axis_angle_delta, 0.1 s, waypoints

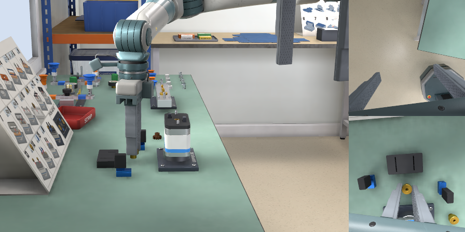R 717 -112 35, 0 0 -100, -54 -84 0, 23. L 622 403 307, 0 0 -100, 0 -100 0, 128. Base. Camera 1125 1062 439, -39 -89 -26, -92 40 1

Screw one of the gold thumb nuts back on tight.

right position: -1.1 1.0 6.6; rotation: 0.00 0.00 1.00 25.4; gripper: 1.9
left position: 0.0 0.0 0.0; rotation: 0.55 -0.83 0.06 0.1
base: 0.0 0.0 0.0
